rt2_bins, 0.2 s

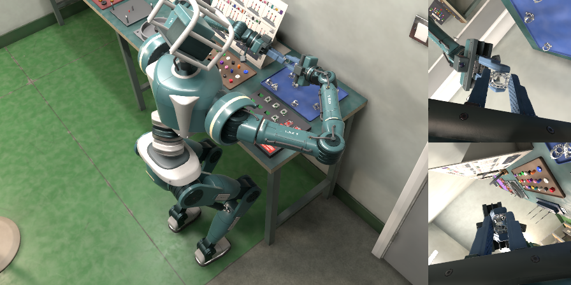R 443 -74 192, 3 98 -19, -46 -16 -87, 20. L 432 -53 194, 31 -90 -32, 77 43 -47, 28. Base. Camera -522 -972 1343, 34 52 -78, 79 -61 -7

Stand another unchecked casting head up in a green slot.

0 128 128 128 128 128 128 173 128 128 128 128 128 128 201 128 128 128
